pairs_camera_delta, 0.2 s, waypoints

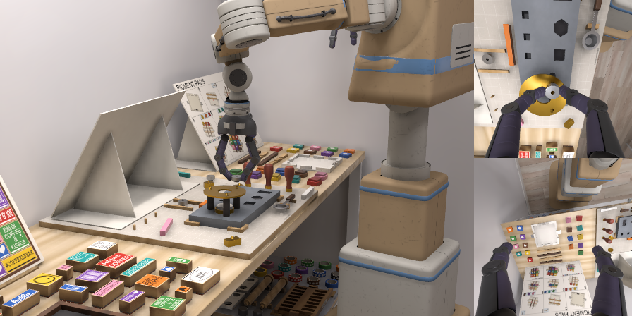R 316 -344 2044, 0 97 23, -56 19 -81, 126, tips 0 -74 146, 0 74 147. L 0 40 1634, 0 97 24, 95 7 -30, 17, tips 0 17 146, 0 -17 146. Base. Camera 540, 1 -97 -23

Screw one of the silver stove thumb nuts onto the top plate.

R: position x=+0 y=+0 z=+0 | L: position x=+1 y=+0 z=+1 rotation rx=+0.1 ry=+0.0 rz=+0.0 grip=-15 thumb thumb_x=+0 thumb_y=-15 thumb_z=-6 index index_x=+0 index_y=+22 index_z=-9 | base forward=+0 left=+0 turn_left=+0.0
